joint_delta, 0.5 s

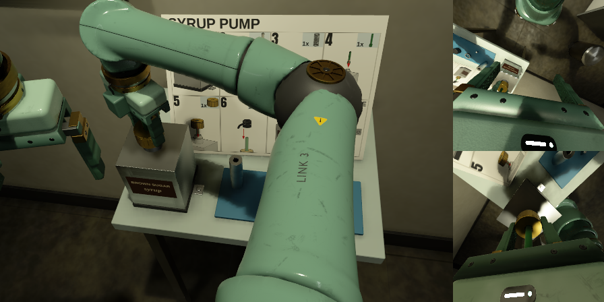R joints 88 26 -84 86 118 -112 -34, 527 -122 188, 0 0 -100, -78 -63 0, 48. L joints 125 7 -96 105 -92 97 -115, 346 -39 337, 0 0 -100, 0 100 0, 110. Torso joints 334. Camera 74 -244 696, 61 -2 -79, -10 -99 -6

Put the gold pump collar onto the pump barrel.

R518501467498502532692494 L500500500499500500498500
